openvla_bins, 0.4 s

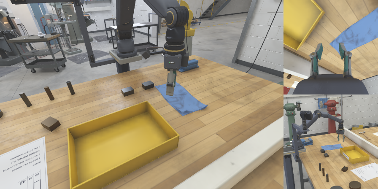R 109 -26 500, 5 83 56, 31 -54 78, 50. Camera 386, -5 -83 -56

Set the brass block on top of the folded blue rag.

53 134 122 129 135 132 160
